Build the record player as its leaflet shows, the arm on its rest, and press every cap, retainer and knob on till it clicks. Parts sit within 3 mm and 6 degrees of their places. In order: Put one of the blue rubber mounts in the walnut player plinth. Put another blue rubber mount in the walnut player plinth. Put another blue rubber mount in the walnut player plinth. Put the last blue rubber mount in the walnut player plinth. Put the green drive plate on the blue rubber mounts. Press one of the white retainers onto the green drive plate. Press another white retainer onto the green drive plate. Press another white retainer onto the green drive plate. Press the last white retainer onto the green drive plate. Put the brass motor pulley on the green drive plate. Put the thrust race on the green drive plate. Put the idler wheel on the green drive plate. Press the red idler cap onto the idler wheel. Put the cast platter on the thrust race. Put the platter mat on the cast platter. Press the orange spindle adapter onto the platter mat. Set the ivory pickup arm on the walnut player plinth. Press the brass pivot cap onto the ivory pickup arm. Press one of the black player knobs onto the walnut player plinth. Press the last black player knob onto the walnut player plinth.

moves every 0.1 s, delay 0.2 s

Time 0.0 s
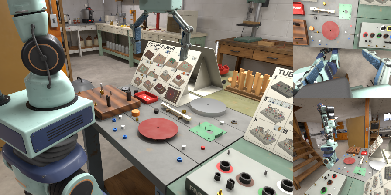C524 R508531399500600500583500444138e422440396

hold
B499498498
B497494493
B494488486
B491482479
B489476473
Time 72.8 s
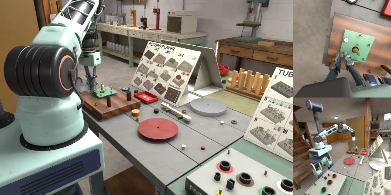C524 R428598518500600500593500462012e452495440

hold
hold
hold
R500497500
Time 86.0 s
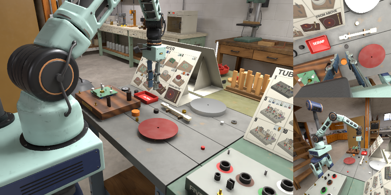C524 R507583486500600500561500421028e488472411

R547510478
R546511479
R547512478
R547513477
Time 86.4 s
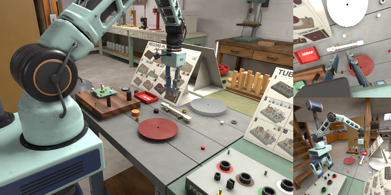C524 R528587476500600500561500421031e498475406

R547513478
R547513478
R546514478
R545514479
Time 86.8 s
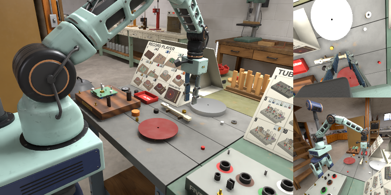C524 R551593466500600500561500421031e507482402

R544514480
R541515481
R533513484
R522509489
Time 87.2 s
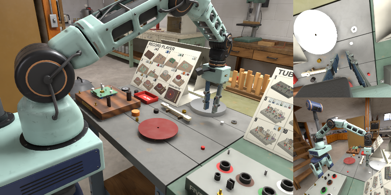C524 R571599457500600500561500421031e516493399

R512505495
R504502498
R501500500
hold
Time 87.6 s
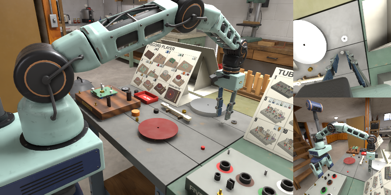C524 R582604452500600500561500421031e521502398

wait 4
R500500501
hold
hold
hold
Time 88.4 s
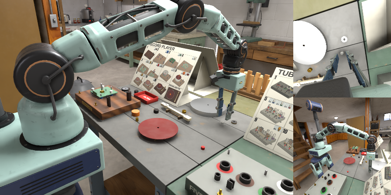C524 R582604452500600500561500421031e521502398

R500504500
R500508500
R500514500
R500517501
R500515501
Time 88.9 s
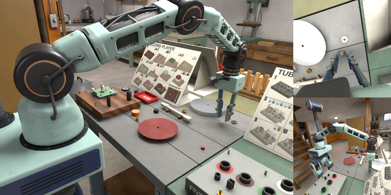C524 R582606452500600500561500421031e521503398

R501510500
R500505499
hold
hold
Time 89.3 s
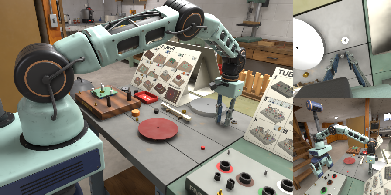C524 R582612452500600500561500421031e522507399

R500500500500500500494
hold
hold
hold
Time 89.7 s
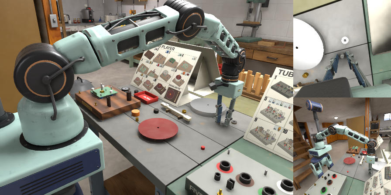C524 R582612452500600500561500421028e522507399

R500500500500500500475
hold
hold
hold
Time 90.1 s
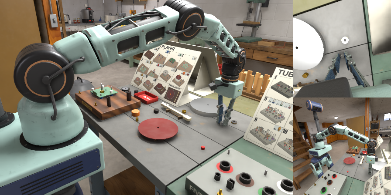C524 R582612452500600500561500421014e522507399

hold
hold
R500493500
R497485501
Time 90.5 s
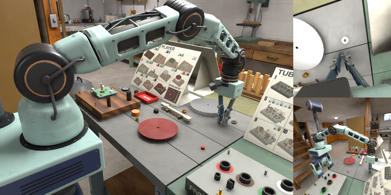C524 R582612452500600500561500421012e522507399

R486476505
R473472510e489468497
R462472514500502500500
R456476516500503501500
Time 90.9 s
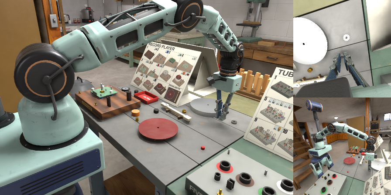C524 R578604453501600500561500421012e520501399

R453480517499504501500
R451482518499505501500
R450484518500506501500
R451486518500507501500
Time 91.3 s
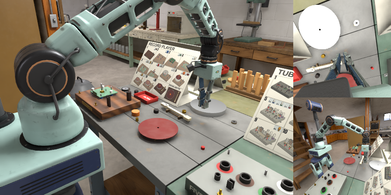C524 R559594460501600500557500418012e511485399

R451488518500507501500
R450488518499507501500
R450489518499507501500
R450490519500507501500
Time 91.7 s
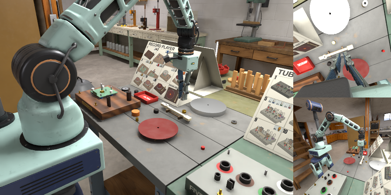C524 R537588468501600500548500412012e500474402

R450491518500507500500
R450491518500508500500e478490507
R450492518500508501500
R450494518500507501500
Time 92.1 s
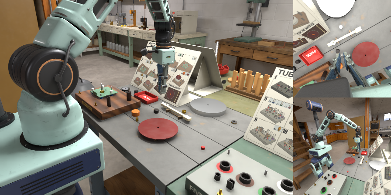C524 R517584475501600500539500408012e488468406

R449495519500507500500
R449495519500507500500
R450496518500507501500
R450498518500507501500
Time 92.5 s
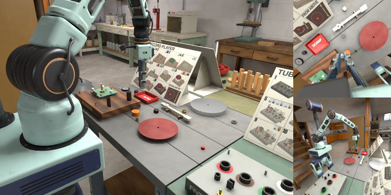C524 R492581483501600500527500404012e478465410

R450500518500506500500
R449502519500505500500
R449504519500504501500
R450507518500503501500
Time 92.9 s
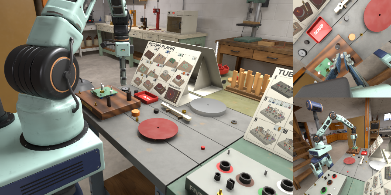C524 R470580491501600500517500402012e467465416

R454512516501502500500
R460516515
R472515511
R484512506
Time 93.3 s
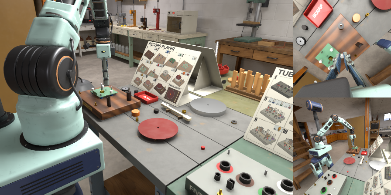C524 R448584498500600500513500401012e457469423

R494506502
hold
hold
hold
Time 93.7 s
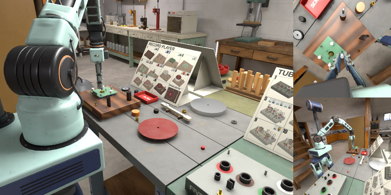C524 R442589501500600500513500401012e453473426

hold
R500505500
R500511501
R500516501
R499516500e503508506
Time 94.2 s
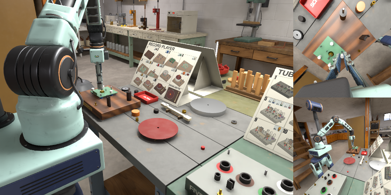C524 R442590500500600500513500401012e453473427

R499514500500500500500
R500513500
R501511500
R500510500
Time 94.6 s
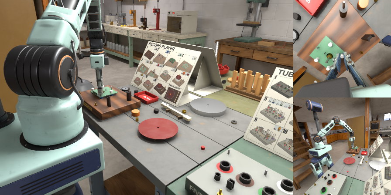C524 R442597501500600500513500401012e454477429

R500506500
hold
hold
R499502500
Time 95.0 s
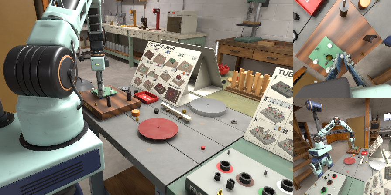C524 R442599501500600501513500401012e454478430

R499500500
R499499500
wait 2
R499499500500500500515
hold
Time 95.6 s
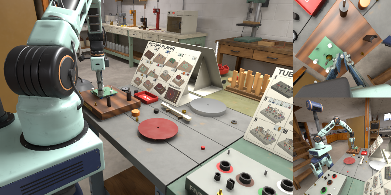C524 R442599501500600500513500401012e454478430

hold
R501500500
hold
hold
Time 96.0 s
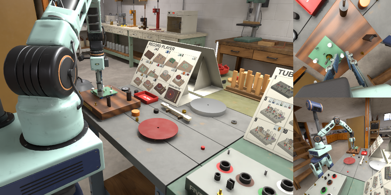C524 R442598501500600500513500401028e454478430

R500496500
R500490500
R505482495500499500500
R514474487500498500500
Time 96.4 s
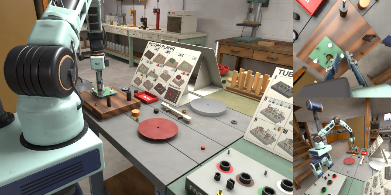C524 R442597501500600500513500401028e454478430

R525475478500495500500
R534485470499491500500
R539495466499487500500
R539501466500485501500
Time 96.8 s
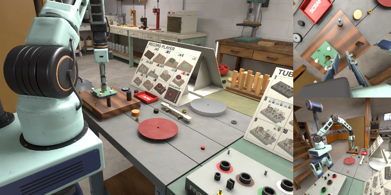C524 R450588494501600501519501402028e457470423

R539505465499484500500
R539509465499484500500
R538513466499484500500e526496483
R539517466500485500500
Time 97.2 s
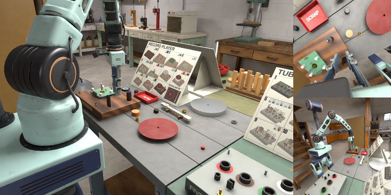C524 R468589479500600500541500409028e467462413

R535521469500487500500
R530525472499491500500
R522524480499496500500
R514519487
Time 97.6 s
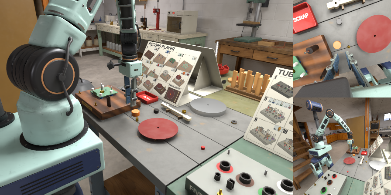C524 R482595466500600501558501419028e478461406

R506511494
R502504498
hold
hold
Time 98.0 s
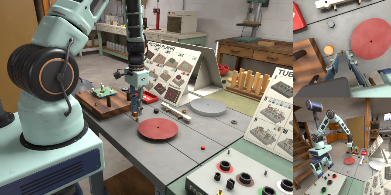C524 R489604460500600500561500421028e483464407

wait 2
R500504501
R501509501
R501515500
R500517500
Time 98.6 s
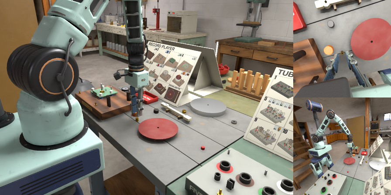C524 R489605460500600500561500421028e483465407

R500515500
R500510500
R500506500
hold
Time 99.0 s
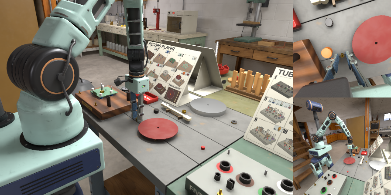C524 R489611460500600500561500421028e484469411

hold
R500499500500500500495
hold
hold
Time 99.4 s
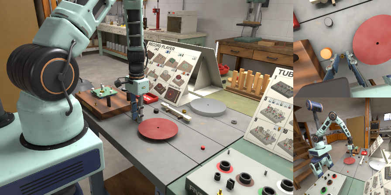C524 R489613460500600500561500421028e484470412

hold
R500500500500500500477
hold
hold
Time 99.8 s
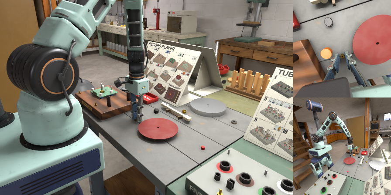C524 R489612460500600500561500421023e484470412

hold
hold
hold
R500493500
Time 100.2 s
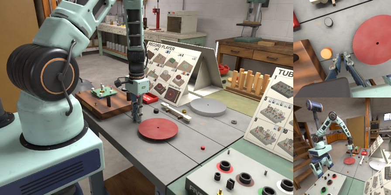C524 R489612460500600500561500421012e484470412

R499485501
R494475509
R487468518
R480466528
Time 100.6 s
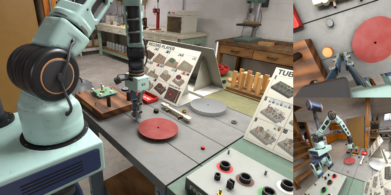C524 R489609460500600500561500421012e483468410

R476470533
R472474537
R471478539
R470481541e489509516
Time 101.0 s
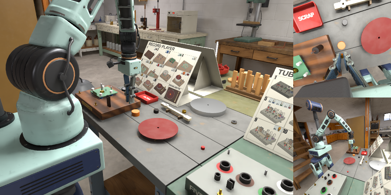C524 R480594473500600500561500421012e477464410

R471484540
R471486541
R468489542
R468494543
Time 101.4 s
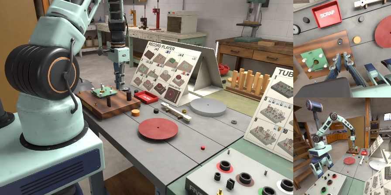C524 R466585491500600499561499421012e471467417

R470498542
R472505539
R476512533
R483514523
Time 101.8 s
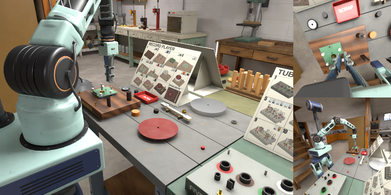C524 R452583509500600499561499421012e463477428

R491512513
R497507505
hold
hold
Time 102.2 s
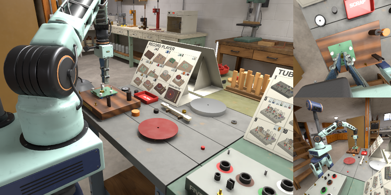C524 R446588517500600499561499421012e457488436

hold
hold
R500505500
R500511500
R500515500
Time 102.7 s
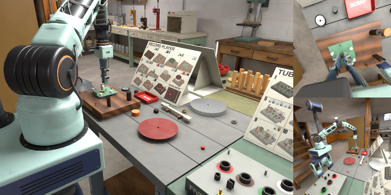C524 R446589517500600500561500421012e457488436

R500515500
R500514500
R500512500
R500510500
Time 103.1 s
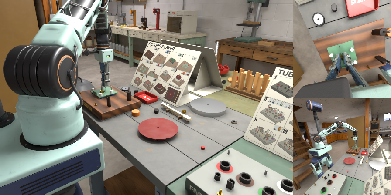C524 R446594517500600500561500421012e457491437

R500509500
R500506500
hold
hold
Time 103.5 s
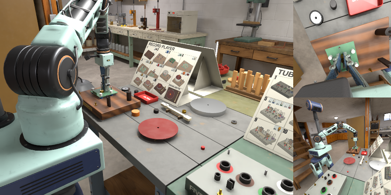C524 R446599517500600500561500421012e457493438

R500503500500500500514
hold
hold
hold
